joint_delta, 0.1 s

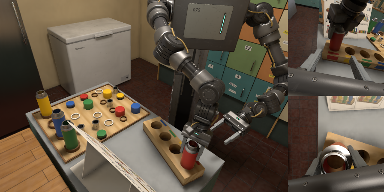R joints 80 -7 -115 52 -66 -12 -2, 633 -58 897, 27 -16 -95, -44 -90 3, 60. L joints 25 34 -51 99 -21 -10 41, 544 72 931, 52 -77 -37, -83 -56 0, 74. Torso joints 854. Base. Camera 1185 -211 1550, -82 -7 -57, -11 99 3

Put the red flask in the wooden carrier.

R490514501517523484504490 L500501500500500501500500 B500500500
